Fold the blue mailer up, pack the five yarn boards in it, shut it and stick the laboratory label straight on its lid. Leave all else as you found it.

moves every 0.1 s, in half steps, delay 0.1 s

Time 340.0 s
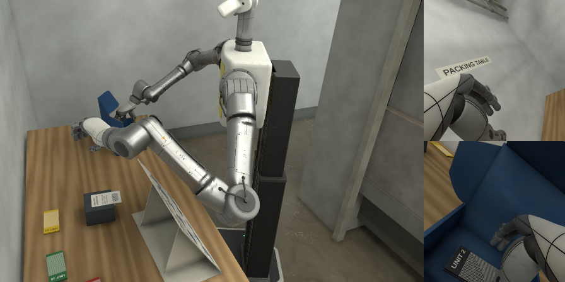C530 R394724673499600500412499452066t512509634i526591635m507591635r489544566e488643726 L412640488447576539562565456034t515474634i525424636m506424635r489424631e527661444

R537408509t500501500
R536406508r500500502
R532406505
R524406503
R518406499
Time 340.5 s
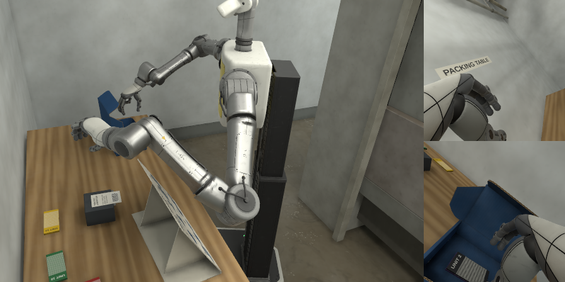C530 R402700676499600500412499452065t512510634i526591635m507591635r489544571e495625734 L412640488447576539562565456034t515474634i525424636m506424635r489424631e527661444

R513404500e509428509
R513406502
R513412502
R512422500
R506436499498498501500
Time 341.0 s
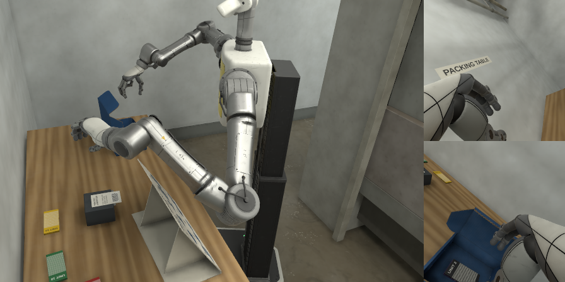C530 R406676676499600500412499452065t512510634i526591635m507591635r489544571e500607737 L412640488447576539562565456034t515474634i525424636m506424635r489424631e527661444

R504454498
R502476499
R503490501
hold
hold
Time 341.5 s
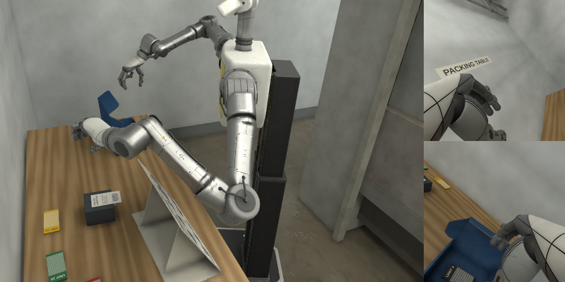C530 R407666676499600499413499451065t512510634i526591635m507591635r489544571e501602737 L412640488447576539562565456034t515474634i525424636m506424635r489424631e527661444

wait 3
R504500503
hold
R503498501
hold
hold
B500500502
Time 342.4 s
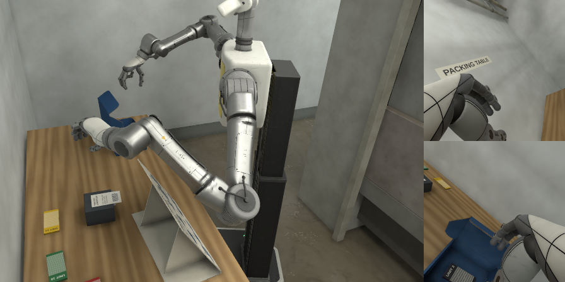C530 R407666676499600499413499451065t512510634i526591635m507591635r489544571e502601737 L412640488447576539562565456034t515474634i525424636m506424635r489424631e527661444

B500500509
B500500520
B500500531
B500500541
B500500550
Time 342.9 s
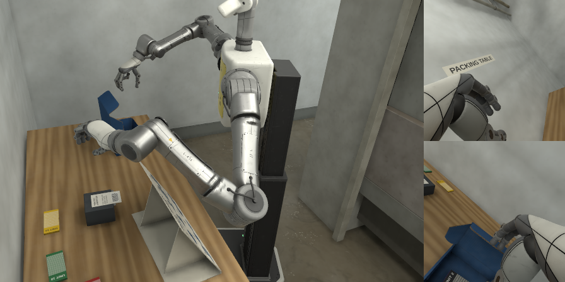C530 R402666669499600499415498447065t512510634i526591635m507591635r489544571e494601735 L417640481445576536564565459034t515474634i525424636m506424635r489424631e535661443

B500500559
B500500566
B500500572
B500500577
B500500581
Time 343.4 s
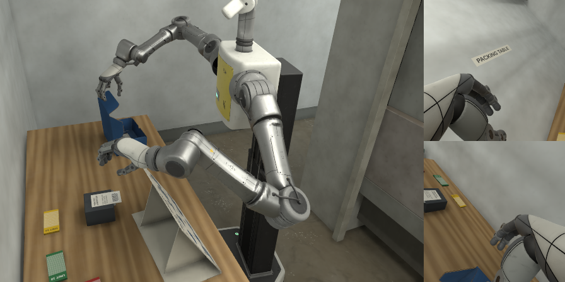C530 R387666635499600499429499429065t512510634i526591635m507591635r489544571e462601719 L443640455439576523571565474034t515474634i525424636m506424635r489424631e566661443

B500500583
B500500584
B500500582
B500500579
B500500575
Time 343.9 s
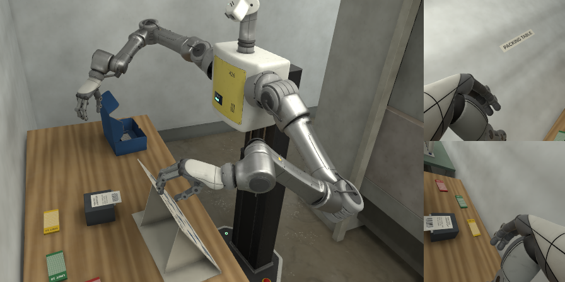C530 R380666590499600499451499413065t512510634i526591635m507591635r489544571e427601688 L482640432435576506576565494034t515474634i525424636m506424635r489424631e607661455

B500500569
B500500562
B500500555
B500500546
B500500535
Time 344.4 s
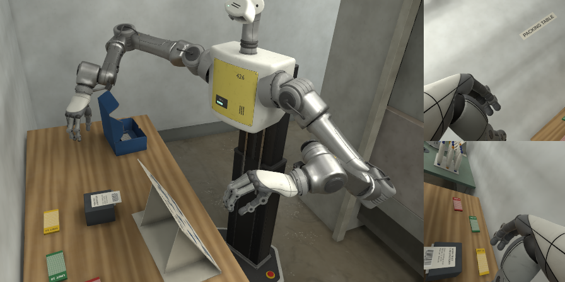C530 R385666545500600499476499403065t512510634i526591635m507591635r489544571e405601656 L526640420436576488574565515034t515474634i525424636m506424635r489424631e637661474

B500500525
B500500515
hold
hold
hold
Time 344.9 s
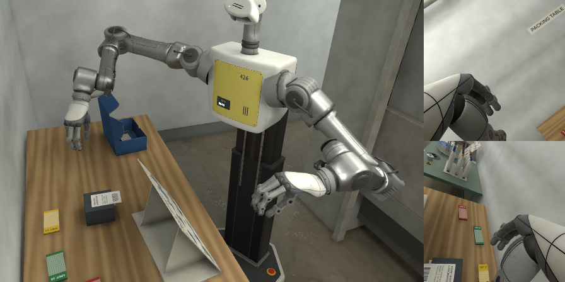C530 R389666531500600499484499401065t512510634i526591635m507591635r489544571e400601644 L540640418437576483573565521034t515474634i525424636m506424635r489424631e646661481

hold
hold
R494502498500506500500 Le499506491
R483506493500512500500
R473514486500520500500
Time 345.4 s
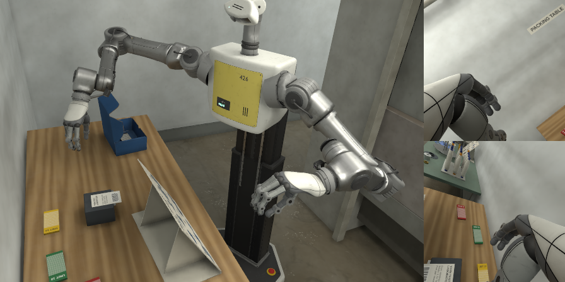C530 R388667531500600499481499402065t512510634i526591635m507591635r489544571e400602644 L539640419437576483573565521034t515474634i525424636m506424635r489424631e646661481

R466518483500524500500
R466526483500526500500
R466530483499528502500
R467534482499528502500
R468536482499526502500
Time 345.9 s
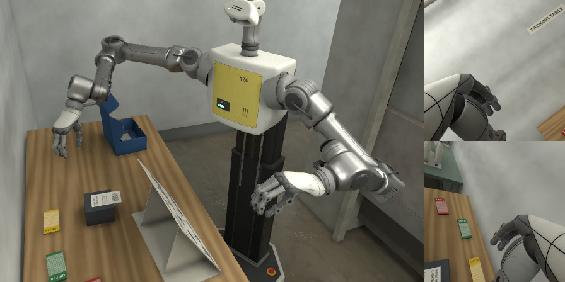C530 R379673526500600499460499409065t512510634i526591635m507591635r489544571e398611639 L539640419437576483573565521034t515474634i525424636m506424635r489424631e646662480

R472542484499526502500
R473544486499528502500
R473548486499528502500
R475550487502528501500
R476552485502526501500
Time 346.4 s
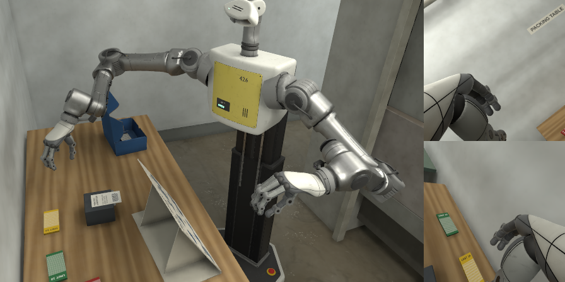C530 R371685522500600499439499421065t512510634i526591635m507591635r489544571e396623632 L539640419437576483573565521034t515474634i525424636m506424635r489424631e646662480

R476552485499526502500
R477554488499528502500
R478554491499528502500
R479556489499526502500e507546462
R479558489499526502500e508546460
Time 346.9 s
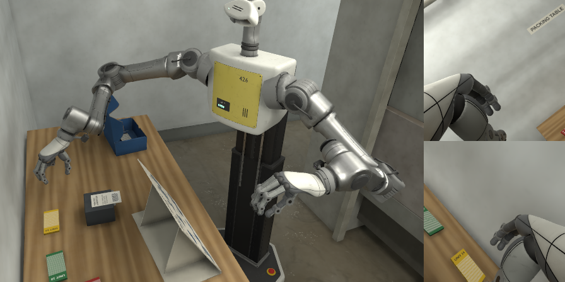C530 R364699518500600499421499438065t512510634i526591635m507591635r489544571e397636623 L539640419437576483573565521034t515474634i525424636m506424635r489424631e646662480

R481558490501528503500e509548458
R482560490501528503500
R481560488499526502500
R482564486499522502500
R484570487
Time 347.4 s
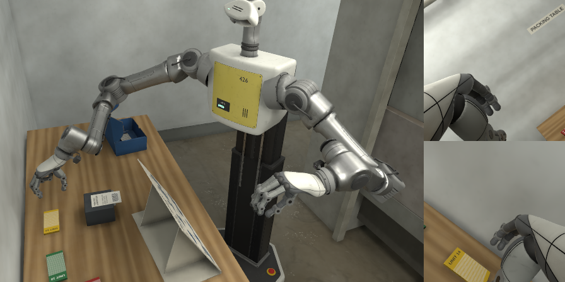C530 R359715514499600500409499459065t512510634i526591635m507591635r489544571e399648613 L539640418437576483573565521034t515474634i525424636m506424635r489424631e646662480

R485574489499504502500
R488576493
R491572496e520532469
R494558498
R495540496
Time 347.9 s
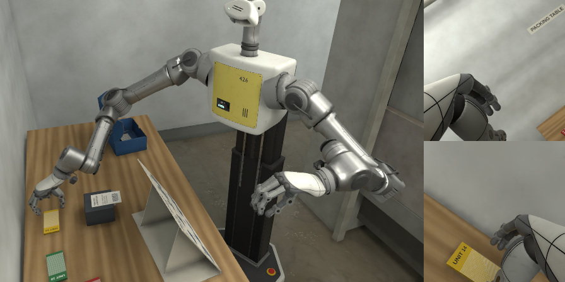C530 R355733511499600500407499462065t512510634i526591635m507591635r489544571e404659605 L539640418437576483573565521034t515474634i525424636m506424635r489424631e646662480

R501524498500500500500
R499506502
hold
hold
hold
hold
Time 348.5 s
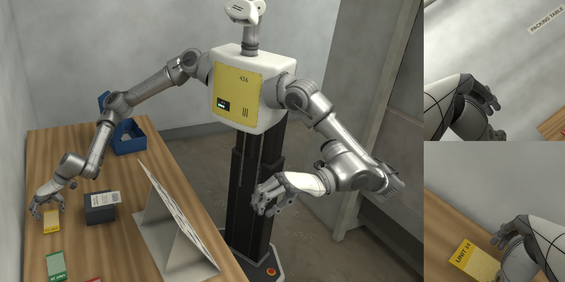C530 R355738511499600500407499462065t512510634i526591635m507591635r489544571e406661602 L539640419437576483573565521034t515474634i525424636m506424635r489424631e646662481

R500498500
R501498498
hold
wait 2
R501502503
R500508504
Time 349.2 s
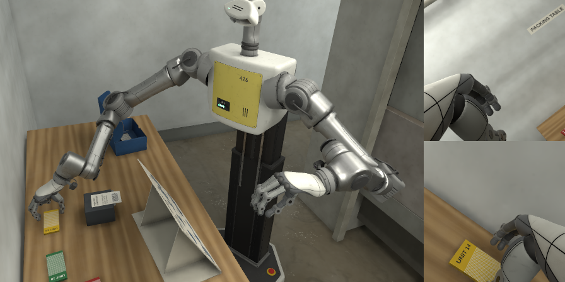C530 R355738510499600500407499462065t512510634i526591635m507591635r489544571e406661602 L539640418437576483573565521034t515474634i525424636m506424635r489424631e646662481

R500516504
R498520504
R498520504
R498518504
R499518502
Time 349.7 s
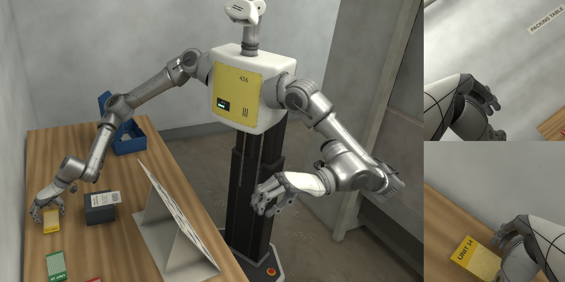C530 R354743511499600500407499462065t512510634i526591635m507591635r489544571e408663601 L539640418437576483573565521034t515474634i525424636m506424635r489424631e646662481

R499518502
R499514502
R499508502
hold
R501506503
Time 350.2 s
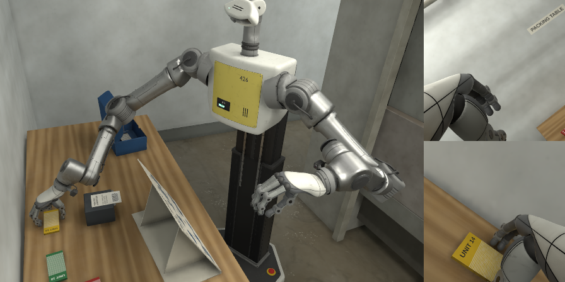C530 R354746511499600500407499462066t512509634i526591635m507591635r489544571e409665599 L540640419437576483573565521034t515474634i525424636m506424635r489424631e646662481

Rt500501500
Rm500501501
Rt500503500i499498500m500499500
Rt501506500i499494500m500495500
Rt501509500i500491500m500492500
Rt502513500i500489500m500489500
Rt502512500i500495500m500496500
Ri500495500m500496500
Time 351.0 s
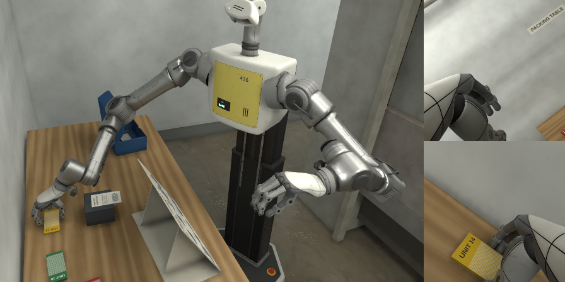C530 R354746511499600500407499462053t512513634i526583635m507582635r489544571e409665599 L540640418437576483573565521034t515474634i525424636m506424635r489424631e646662481

Rt500504500i500498500m500499500
R499506502t500509499i499496499m500496499r500500497
Rt501514499i499494499m500495499
Rt501514499r500500497
Rt501515499i500494500m500494499r500500497
Rt501515499r500500497
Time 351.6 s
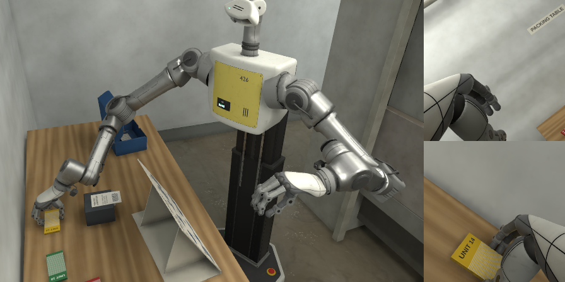C530 R354746511500600500407500462051t513514634i525581635m507581635r489544568e409665599 L540640418437576483573565521034t515474634i525424636m506424635r489424631e646662480

R501502503t501516498i500494499r500500497
R501498503t501516498r500501497
R501492503t501515498r500501497
R501486503t501515498m500493498r500501497
R501480503t501515498i499493499
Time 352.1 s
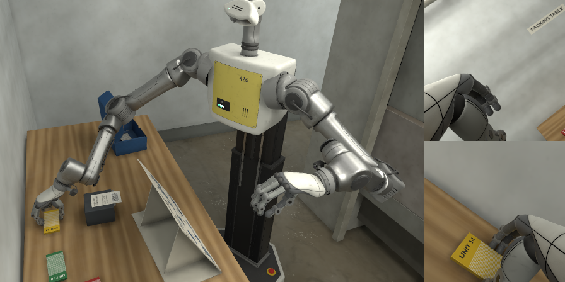C530 R354745511499600500407499462050t513515634i526581635m507581635r489545563e409665599 L539640418437576483573565521034t515474634i525424636m506424635r489424631e646662481

R502478505t501515498r500501498
R503482503t501515498
R501492503t501515498r500501499
Rt501515498
Rt501515498
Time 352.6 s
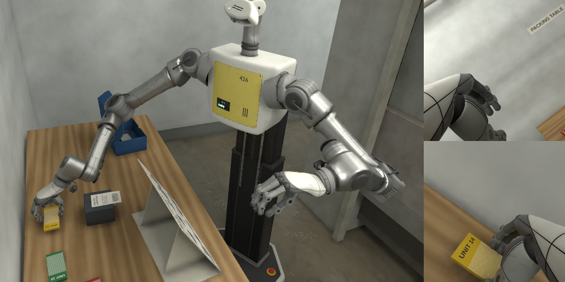C530 R354742511499600500407499462050t513515634i526581635m507581635r489546560e408664601 L539640419437576483573565521034t515474634i525424636m506424635r489424631e646662481

R501496503t501515498
R505478504t501515498
R508456508t501515498e482476516
R511432511t501515498e476464527
R512418514t501515498e476458531
R512412514t501515498e478456527
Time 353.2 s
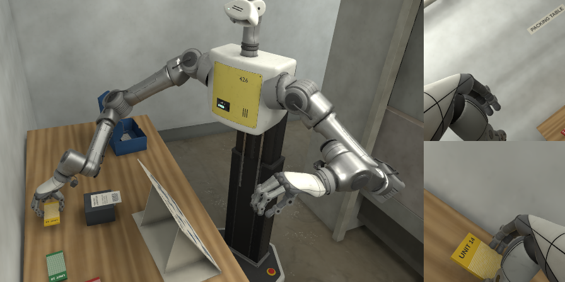C530 R355736512499600500407499462050t513515634i526581635m507581635r489546560e405659605 L539640418437576483573565521034t515474634i525424636m506424635r489424631e646662480

R514416513500498500500t501515498e481458525
R517424511500492500500t501515498e483460525
R519432510501484498500t501515498e482458527
R521436511501480498500t501515498e484458528
R521436511501476498500t501515498e486456529
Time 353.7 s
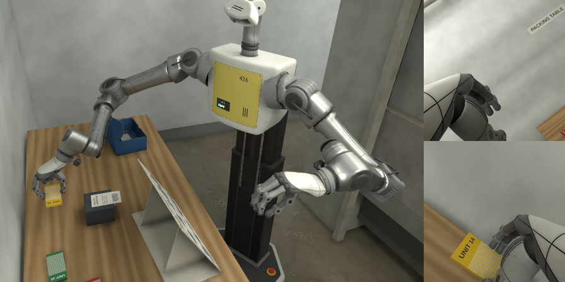C530 R360714515498600499410498457050t513515634i526581635m507581635r489546560e400649614 L539640418437576483573565521034t515474634i525424636m506424635r489424631e646662481

R523436512501474498500t501515498e488452529
R523438512500474500500t501515498e488452529
R524440515500474500500t501515498
R524442515501474498500t501515498m499493498
R524442515501474498500t501515498
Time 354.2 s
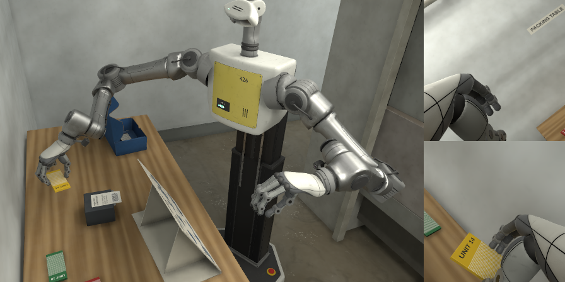C530 R366698518498600499422498438050t513515634i526581635m507581635r489546560e397637623 L539640419437576483573565521034t515474634i525424636m506424635r489424631e646662480

R525446513499474497500t501515498
R524448515499474497500t500515498
R524448515500474500500t500515498
R526448515500474500500t500515498
R528452516501474498500t500515498
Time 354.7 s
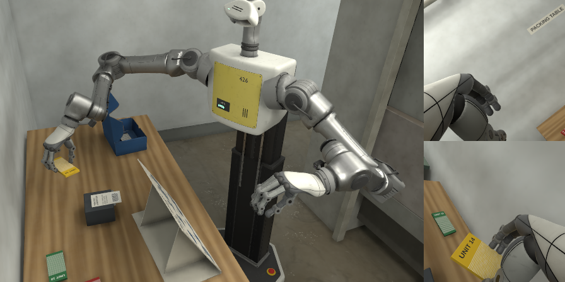C530 R372684521499600499438498421050t513515634i526581635m507581635r489546560e396625630 L539640419437576483573565521034t515474634i525424636m506424635r489424631e646662480

R531456515501474498500t500515498
R531458515501474498500t500515498
R531460515498474499500t500515498
R531464515498474499500t500515498
R532468518501474498500t500515498
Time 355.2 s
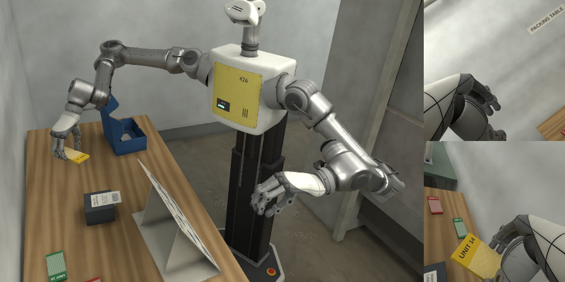C530 R380673524499600499458498409050t513515634i526581635m506581635r489546560e397614637 L539640419437576483573565521034t515474634i525424636m506424635r489424631e646662480

R532470518501474498500t500515498
R532474516501476498500t500515498
R529480514500478500500t500515498
R523486512500484500500t500515498
R516490509501488498500t500515498
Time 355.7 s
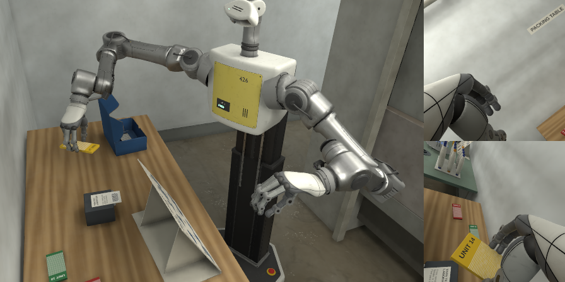C530 R388667528499600499480499402050t513515634i526581635m506581635r489546560e399606641 L539640419437576483573565521034t515474634i525424636m506424635r489424631e646662480

R509496504501494498500t500515498
R504498502t500515498
Rt500515498
R501498503t500515498i500494499
Rt499515498
Rt499515498 B500500495
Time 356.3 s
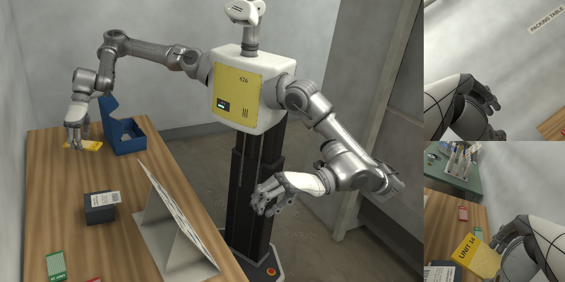C530 R390666529500600499485499401050t513515634i526581635m507581635r489546560e399604642 L539640418437576483573565521034t515474634i525424636m506424635r489424631e646662480

R501498503t499515498 B500500486
Rt499515498 B500500474
Rt499515498 B500500464
Rt499515498 B500500454
Rt499515498 B500500445
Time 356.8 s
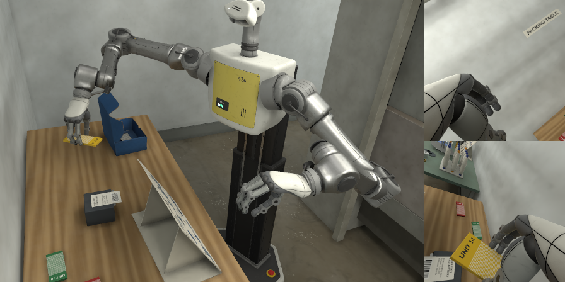C530 R386666540500600499478499402050t513515634i526581635m507581635r489546560e403604652 L528640419436576487574565516034t515474634i525424636m506424635r489424631e638662474

Rt499515498 B500500437
Rt499515498 B500500430
Rt499515498 B500500425
Rt499515498 B500500421
Rt499515498 B500500418
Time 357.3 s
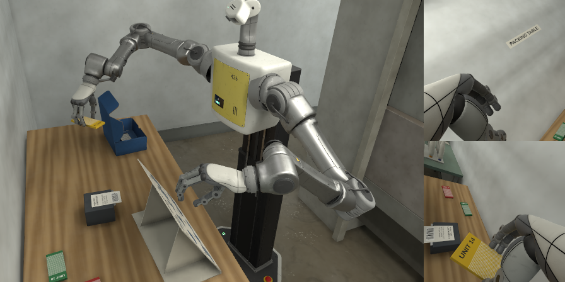C530 R380666579500600499456499410050t513515634i526581635m507581635r489546560e423604684 L490640429435576503576565498034t515474634i525424636m506424635r489424631e610662456

Rt499515498 B500500417
Rt499515498 B500500418
Rt499515498 B500500420
Rt499515498 B500500423
Rt499515498 B500500428
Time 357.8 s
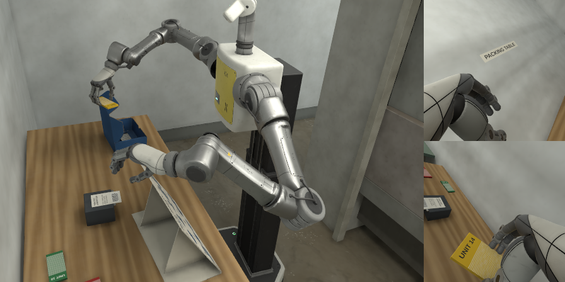C530 R386666629499600499431499427050t513515634i526581635m507581635r489546560e458604716 L446640453439576522572565476034t515474634i525424636m506424635r489424631e569662443

Rt499515498 B500500435
Rt499515498 B500500442
Rt499515498 B500500450
Rt499515498 B500500460
Rt499515498 B500500470
